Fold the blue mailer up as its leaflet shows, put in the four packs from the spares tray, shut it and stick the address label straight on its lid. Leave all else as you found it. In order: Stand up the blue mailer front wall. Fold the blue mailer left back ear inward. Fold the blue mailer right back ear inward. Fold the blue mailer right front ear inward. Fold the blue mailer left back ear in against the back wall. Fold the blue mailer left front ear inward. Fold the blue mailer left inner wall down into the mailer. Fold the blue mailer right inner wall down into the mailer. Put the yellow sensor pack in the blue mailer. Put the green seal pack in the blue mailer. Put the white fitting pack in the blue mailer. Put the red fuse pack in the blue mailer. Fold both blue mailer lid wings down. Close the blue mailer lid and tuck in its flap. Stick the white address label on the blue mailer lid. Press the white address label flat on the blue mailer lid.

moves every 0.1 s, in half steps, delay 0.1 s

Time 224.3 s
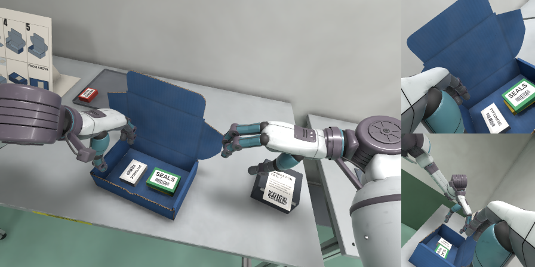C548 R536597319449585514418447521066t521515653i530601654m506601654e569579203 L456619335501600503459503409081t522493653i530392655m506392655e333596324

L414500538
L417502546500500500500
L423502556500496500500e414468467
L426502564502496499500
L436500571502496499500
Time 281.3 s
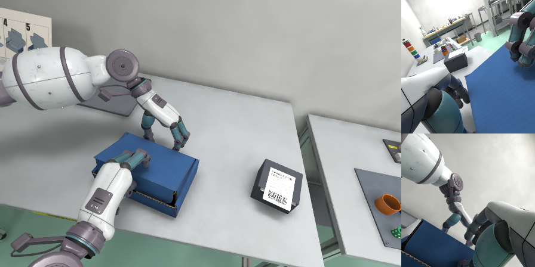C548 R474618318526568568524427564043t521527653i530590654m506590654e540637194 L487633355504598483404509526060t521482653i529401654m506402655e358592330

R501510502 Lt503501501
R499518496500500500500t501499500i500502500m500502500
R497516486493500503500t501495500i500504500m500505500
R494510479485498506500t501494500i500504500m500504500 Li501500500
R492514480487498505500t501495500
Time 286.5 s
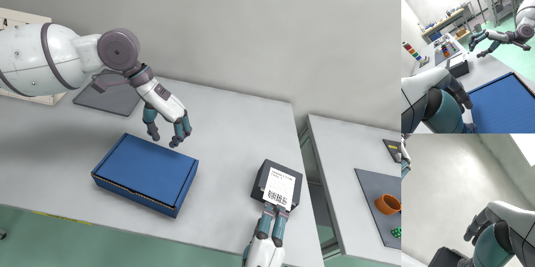C548 R559630300539529588512404526037t521530653i530586654m506587654e563605140 L489617347499600493403501524030t521467653i529417654m506417654e358582333

R512502502
hold
hold
R504498511
R512498525e502506521
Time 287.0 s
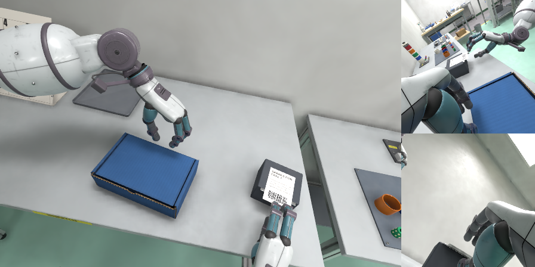C548 R563630301539528588511404525037t521529653i530586654m506587654e563606141 L489617347499600493403501524030t521467653i529417654m506417654e358582333

R519496538
R519496542
R515496533
R511496522
R506498509
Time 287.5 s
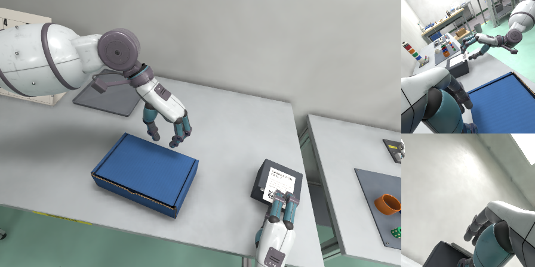C548 R567630309539528588512404525037t521529653i530586654m506587654e562609147 L489617347499600493403501524030t521467653i529417654m506417654e358582333

hold
hold
R500500500t500501500i500499500m500499500
Rt500504500i500496500m500495500
hold
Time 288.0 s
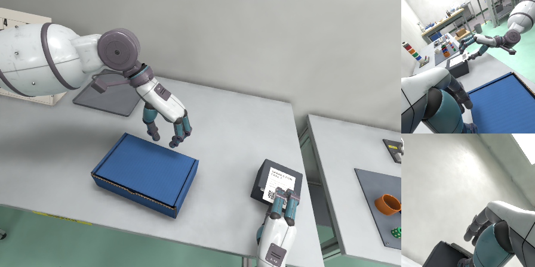C548 R568629310539528588512404525036t521530653i530585654m506586654e562609148 L489617347499600493403501524030t521467653i529417654m506417654e358582333

Rt500504500i500496500m500495500
Rt500503500i500496500m500495500
Rt500503500i500496500m500495500
Rt500503500i500496500m500495500
Rt500503500i500496500m500495500
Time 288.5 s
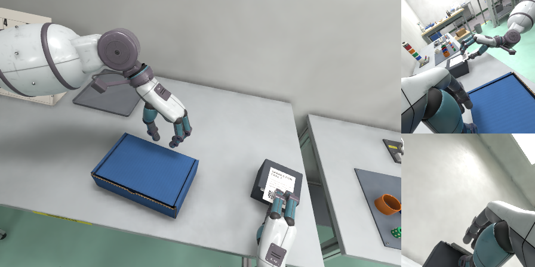C548 R568629310539528588512404525022t522535653i530579654m506578654e562609148 L489617347499600493403501524030t521467653i529417654m506417654e358582333

Rt500503500i500496500m500495500
Rt500503500i500495500m500495500
Rt500504500i500495500m500495500
Rt500504500i500495500m500495500
Rt500504500i500495500m500495500
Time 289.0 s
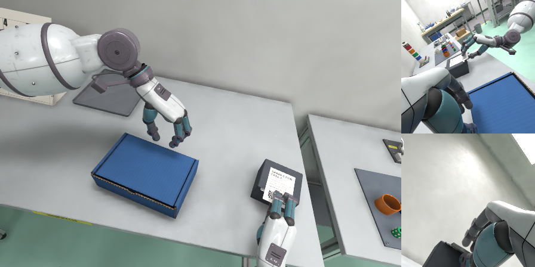C548 R568629310539528588512404525009t522541653i530571655m506569655e562609148 L489617347499600493403501524030t521467653i529417654m506417654e358582333

Rt500504500i500495500m500495500
Rt499504500i500495500
Rt499500500i500499500m500500499
Rt500507498i500495498m500497499
Rt502515495i500490496m500495498
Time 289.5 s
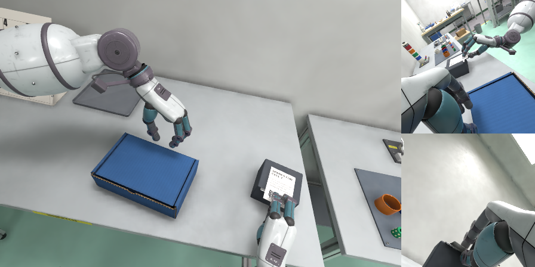C548 R568629310539528588512404525001t521544653i530566655m506565654e562609148 L489617347499600493403501524030t521467653i529417654m506417654e358582333

Rt503523492i499485494m500492497
Ri499487494m501492496
Rm501492496
R500500500
R500494500i500487495
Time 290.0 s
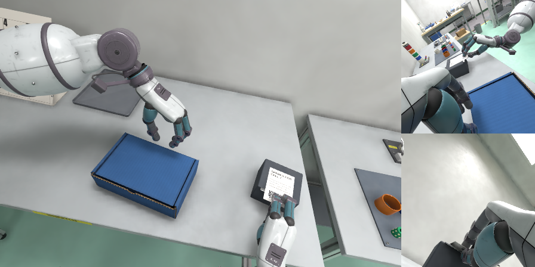C548 R568629310539528588511404525000t521547652i529563653m506564654e562609148 L489617347499600493403501524030t521467653i529417654m506417654e358582333

R499488498
R499482496
R498476494
R498470494
R495466493
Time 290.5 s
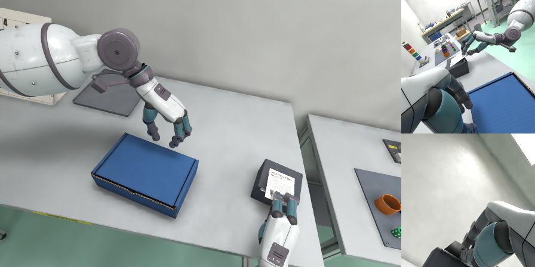C548 R567625310539528588511404525000t521548652i529563654m506564654e563607146 L489617347499600493403501524030t521467653i529417654m506417654e358582333

R492460490
R489458489e511474489
R493472492 Le499490503
hold
R500500500
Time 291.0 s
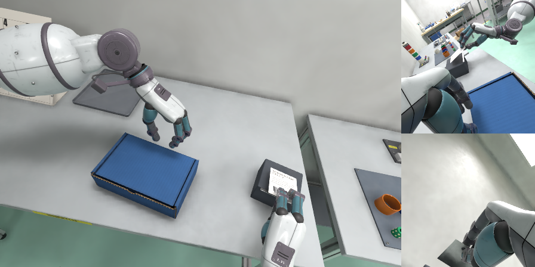C548 R565616308539528588512404525000t522548652i529563654m506563654e565602144 L489617347499600494403501524030t521467653i529417654m506417654e358581333

L500502500
R498500501
R480496499
R459494499499498498500
R440494500
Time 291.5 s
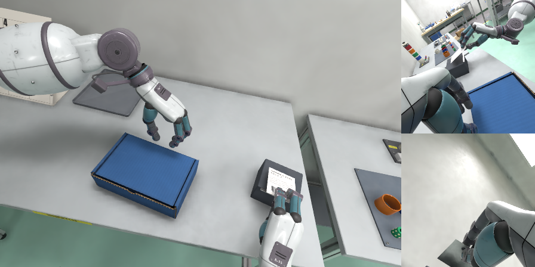C548 R563616308539528588511404525000t522548652i529563654m506563654e565602144 L489617347499600493403501524030t521467653i529417654m506417654e358580333

R434494501499496498500
R425496502499496498500
R423498502499496498500
R417500503499496498500t502519493m500491496e491524516
R413502502
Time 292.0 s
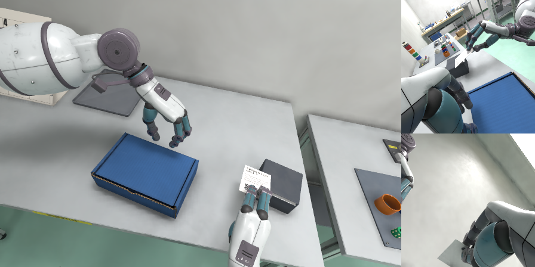C548 R544615308537528589509404527000t521548652i529563654m506563654e563607146 L489617347499600493403501524030t521467653i529417654m506417654e358580333

R410502501500496500500
R408504502500496500500
R410502506500496500500
R409502508500496500500e479544534
R410500508
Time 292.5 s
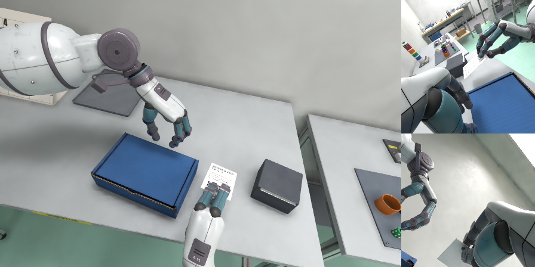C548 R521616308535528589508404527000t521548652i529563654m505562654e558617152 L489617347499600493403501524030t521467653i529417654m506417654e358580333

R411500509
R416502516
R420500525e466548554
R424502530500498500500
R426504531
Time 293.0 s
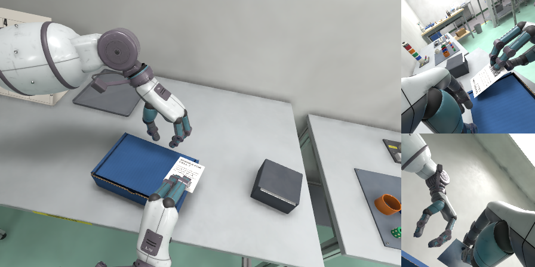C548 R499616312534528590508404527000t521548652i529563654m505562654e550630163 L489617347499600493403501524030t521467653i529417654m506417654e358580333

R429510528
R434510524
R440512522e463534543
R450516520
R471510514
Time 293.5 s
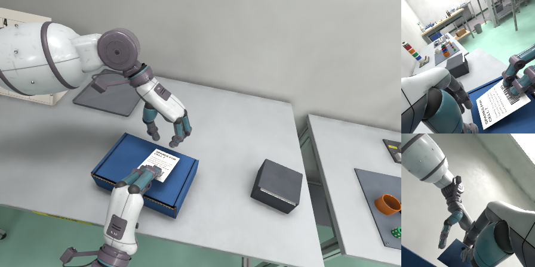C548 R481618319534528590507404527000t521548652i529563654m505562654e539641176 L489617347499600493403501524030t521467653i529417654m506417654e358580333

R489504504
Rt501519493m502492495
hold
L500502500502498499500
R503506503498498494500 L498506494505492496500
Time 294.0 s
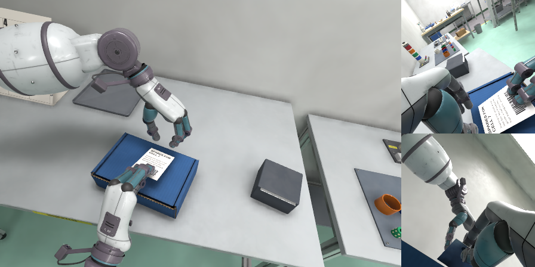C548 R479619320533528590507404527000t521548652i529563654m507562654e537644178 L489617347499600494403501523030t521467653i529417654m506417654e357580333

R506512504496496491500 L497512488508486493500
R505514502499496492500 L495518483506490493500
R503510501 L493522483
R501504502493500503500 L494524485
R501498502483500507500 L496526491
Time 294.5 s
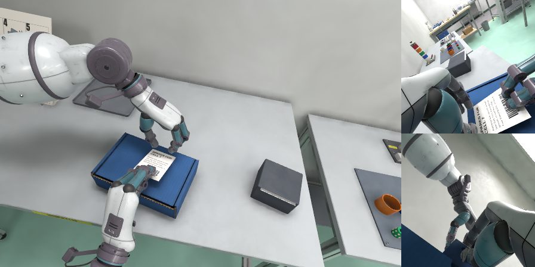C548 R480622320533529590503405530000t521548652i529563654m507562654e539642177 L488621343503600498402504517030t521467653i529417654m506417654e352583332

R501494502478500509500 L498522494
R501498502477500507500 L499516498
R498498501484500504500 L500512500
R500500500 L500512500
L500512500t500500501
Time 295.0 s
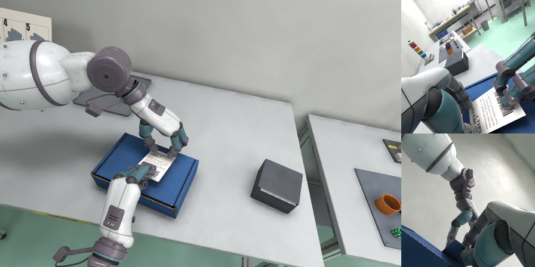C548 R480622321531543585507410543000t521547652i529563654m507562654e540640179 L488624343503600498402503517030t521467653i529417654m506417654e351585331

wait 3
Rt500515495i500491496m500494497
Rt500505499i500497499m500498499 Lt501502500
Rt500499500i500501500m500501500
hold
Ri500501500m500501500 Lt502502501
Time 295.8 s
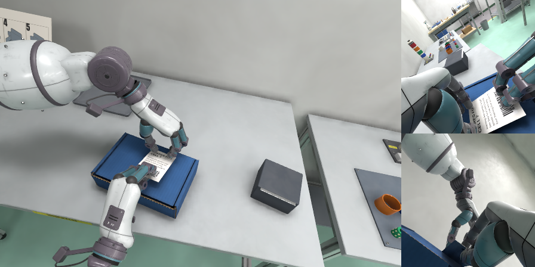C548 R480622320531543585507410543000t522546653i530564654m507563654e540640179 L488624343503600498402503517029t521467653i529417654m506417654e352585331

Rt500500499i500501500m500502500
Rt500499499i500503500m500503500
Rt500496499i500507500m500507500
Rt500496500i500507501m500508501
Ri500506501m500507501
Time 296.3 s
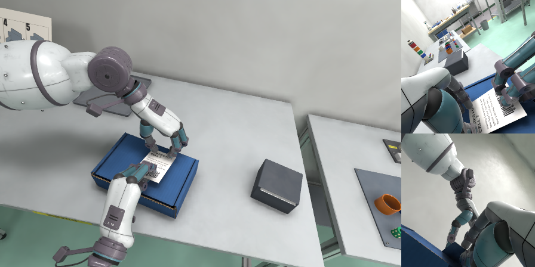C548 R480622321531543585507410543006t521541653i530568654m507567654e540640179 L488625343503600498402503517029t521467653i529417654m506417654e352585331

Rt500499500i500503500 Lt501503501
Rt500501500m499502500
hold
Rt500503500
hold
R500500500t500504499 Lt502503500
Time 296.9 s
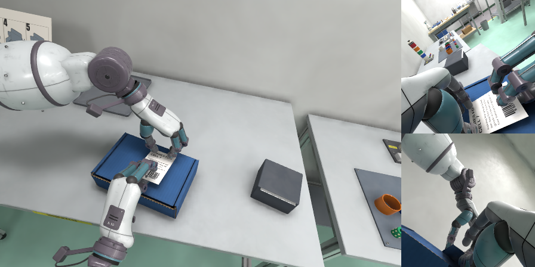C548 R480622321531543585507410543017t522537654i530574654m506574654e540640179 L488625343503600498402503517029t521467654i529417654m506417654e352585331

R497498493
R496498484t499504499
R493496477
R492496473
R489494472e503498486
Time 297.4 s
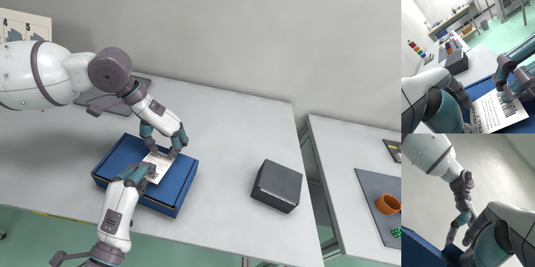C548 R479621318531543585507410543014t521539653i530574654m506574654e540640178 L488625343503600498402503517030t522467653i529417654m506417654e352585331

R490494470t500498500i500504500m500503500 L497512499t501502501
R490488465t500496500m500504500 L500508500t499500500
R494486464i500504500 L499508498t499499500
R497488477t501499500 Lt498499500
hold
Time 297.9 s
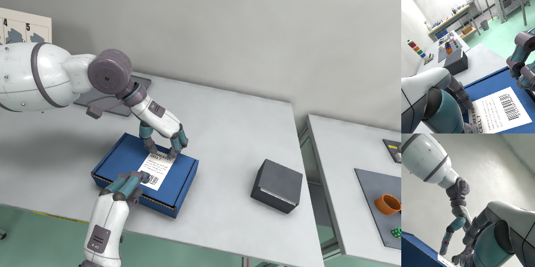C548 R477618309531543585507410543020t521537653i530577654m506578654e541640173 L488626342503600498402503517031t522468653i529417654m506417654e351585331

R500502500
hold
Lt499499500
hold
R507498497t500498500i500502500m500502500 L501508502501498497500
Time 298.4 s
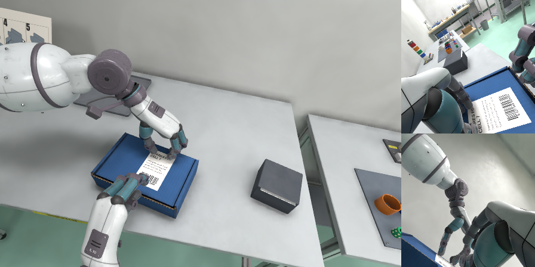C548 R477618308531543585507410543021t522537653i530578654m506578654e542639172 L488626342503600498402503517030t522468653i529417654m506417654e351585331

R517490489 L500510500502494495500
R529484480t500496500i500504500m500504500 L500512500504490494500t499498500
R535480475t500496500i500504500m500504500 L499512498505490491500
R543480472501496502500m500504500 L499514498503492492500
R549480472501492502500t500495500i500505500m500506500
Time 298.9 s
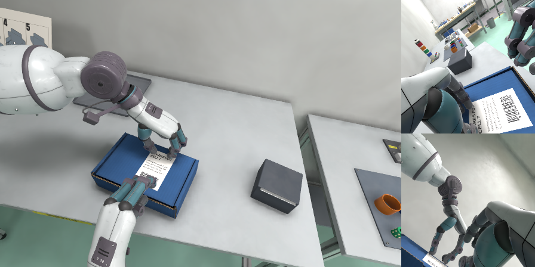C548 R482614303531543585507410543029t521533653i530583654m505583654e546635167 L488626342507600501401506511030t520468653i529417654m506417654e348586331

R553478470501488502500t500497500i500503500m500503500e557422439 L503510501
R557478471499488503500t500495500i500505500m500505500 L504500499
R557480471500486504500t500497500i500502500m500502500 L502494493
R559480470501486504500t500495500i500505500m500505500 L496490484t502498499
R561478469501486502500t500497500i500502500m500502500 L489488472t501500499
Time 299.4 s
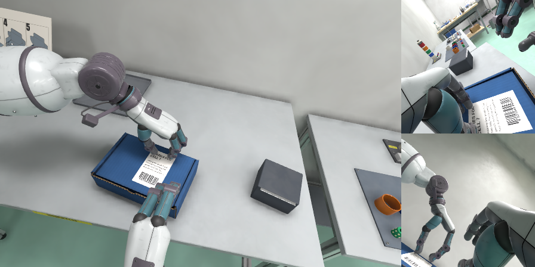C548 R496609296520544588505410544041t521528653i530588654m505589654e559616151 L488625341508600501401507510029t520467653i529417654m506417654e347586331

R562476471499486503500t500495500i500505500m500505500 L485492461t501501500e480492499
R562478473499486503500t500497500i500502500m500502500 L486500460
R563482475501486504500t500495500i500505500m500505500 L487508468
R562486478501488504500t500498500i500502500m500502500 L491514478
R559488481501488502500t500495500i500505500m500505500 L493514488
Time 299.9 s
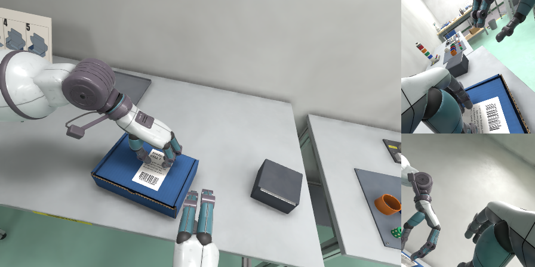C548 R512604289508544590501410544053t521522653i530594654m505595655e567590133 L485625333508600502401508510030t522467653i529417654m506417654e343586330

R558488483499488503500t500498500i500502500m500502500 L496514495
R557490486499490503500t500495500i500505500m500505500 L498512501
R555492487501490502500t500498500i500502500m500502500 L500512500t500501500
R550494491501490502500t500495500i500505500m500504500 L502514499
R538496493t500493500i500507500m500506500
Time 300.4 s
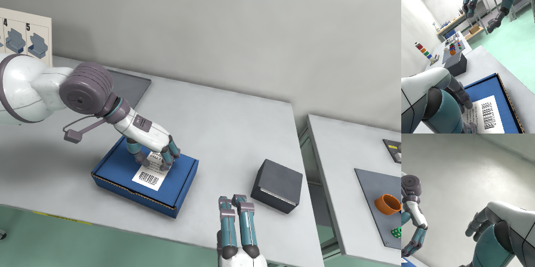C548 R526601285498544590498410544062t521517653i530599654m505600655e568572123 L484626332508600502401508510028t521466653i529417654m506417654e342587329

R519498499t501490500i500510500m500510500 L500514500500500500500t500502501
Rt501489500i500510500m501511500
Rt500489500i500510500m501511500
Rt500489500i500510500m500511500 Lt501503501
Rt500489500i500511500m500511500
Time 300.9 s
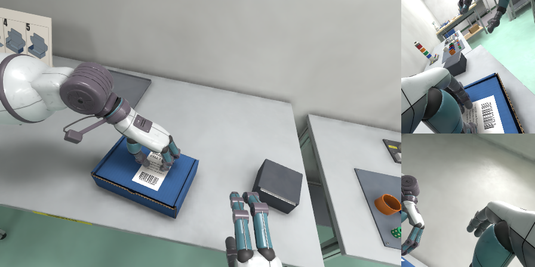C548 R529600284497544590498410544092t521502653i530614655m506615655e568567121 L484626331507600502401507510028t521466653i529417654m506417654e342587330

Rt500489500i500509500m500511500 Lt501504501
R501502504t500490499i500510499m500510500
Ri500506499
Lt501505501
hold
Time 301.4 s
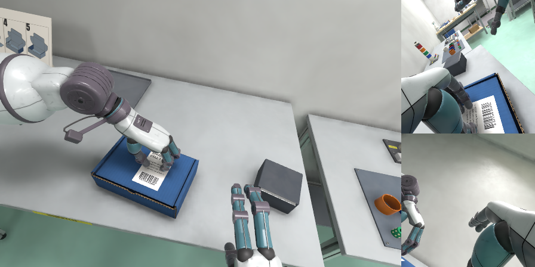C548 R529600284497544590498410544119t521487652i530630654m506630655e568568122 L484626331507600502401507510028t521466653i529417654m506417654e342587330

hold
L500506500t501505501
L499498498
L496492491t501505501
L492488480
L489492466t500499500
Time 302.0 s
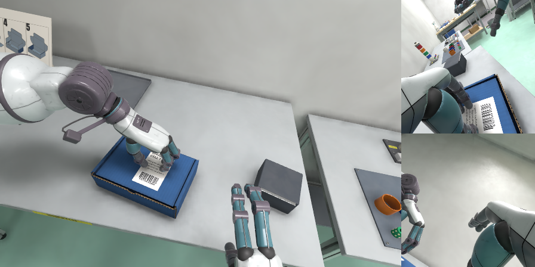C548 R529601285497544590498410544119t521486652i530628654m506630655e568568122 L483625330508600502401507510033t522471654i529417654m506417654e342587330

L486498458t500497499
L485504463
L489508472e488498496
L494512485t499499500
L498512494
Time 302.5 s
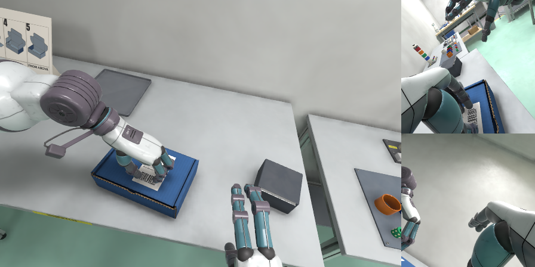C548 R529600284497544590498410544119t521486652i530628654m506630655e568568122 L480625322508600502401508510030t522468653i529417654m506417654e338587329

L499514498
L500510500
L500512500
L501512502
hold
L501512502
hold
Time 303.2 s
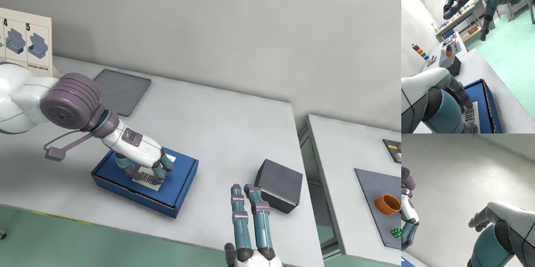C548 R529600284497544590498410544119t521486652i530628654m506630655e568568122 L480626321507600502401507510029t521467653i529417654m506417654e338587328

hold
L501500502t501501501
L501486502t501503501i500498501m500498501
L502472499t501504500i500498500
L502462499t500502500
L497458499t499504500i500496500m500496500
L496458501t499500500i500499500m500499500
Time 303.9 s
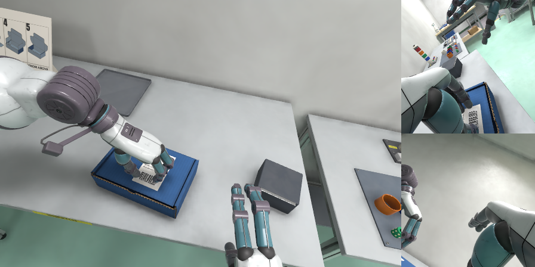C548 R529600285497544590498410544119t521486652i530628654m506630655e568568122 L480622321508600502401508510034t522470653i529415654m506415655e338585329

L493458503t500503500i500496500m500496500
L490456502t500500499i500499500m500499500e494472507
L486454501t500504500i500496500m500496500
L483452500t500501500i500499500m500499500
L480452499t500504500i500496500m500496500
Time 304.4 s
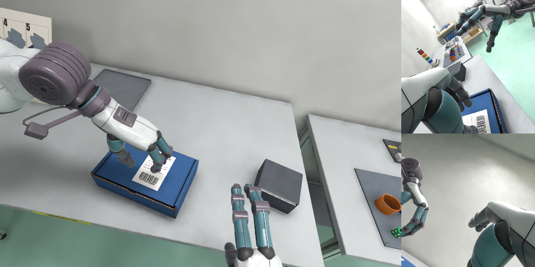C548 R529601285497544590498410544119t521486652i530628654m506630655e568568122 L478610322508600502401508510040t521472653i530411655m506411655e337580330

L478452498t500501500i500499500m500499500
L474456500t500504500i500496500m500496500
L472458500t500501500i500499500m500499500
L470460501t500504500i500496500m500496500
L468462500t500501500i500499500m500500499
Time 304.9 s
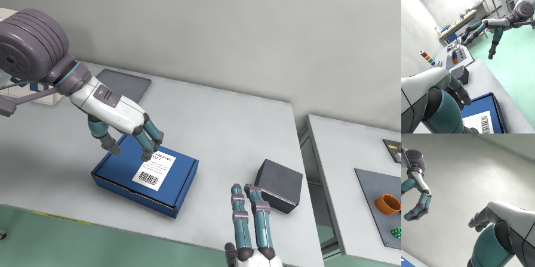C548 R529600284497544590498410544119t521486652i530628654m506630655e568568122 L472598321508600502401508510049t521476653i530407655m506407655e332574330

L468466500t500504500i500496500m500497500e473476496
L468470502t500501500i500499500m500499500
L470472501t500505500i500496500m500496500
L477476501t500507500i500494500m500493500
L486486501t501510500i500491500m500491500
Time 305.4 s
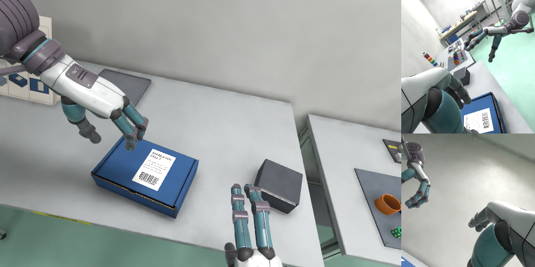C548 R529600284497544590498410544119t521486652i530628654m506630655e568568122 L463589321508600502401508510057t521481653i530403655m506403655e324569328

Lt501511500i500490500m500489500
Lt500511500i500489500m500489500
Lt500511500i500489500m500489500
Lt500511500i500489500m500489500
Lt500511500i500490500m500489500
